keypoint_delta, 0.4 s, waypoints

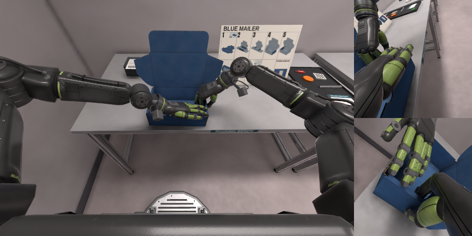R 126 451 413, -2 100 0, -100 -2 -2, 5, tips 15 35 124, 22 55 127, 5 56 123, -12 55 121, -28 53 109. L 33 446 302, 26 95 -19, -88 15 -44, 33, tips 55 -104 74, 27 -144 97, 7 -160 92, -17 -145 98, -40 -122 85. Base. Head 0 52. Camera 1315, 0 79 61, 100 0 0

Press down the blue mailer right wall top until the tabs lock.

R500500500495500500505500500t500511497i499490497m500498499r500499500l500499500 L500513502500499498490504493i500501501m492512516r500500500
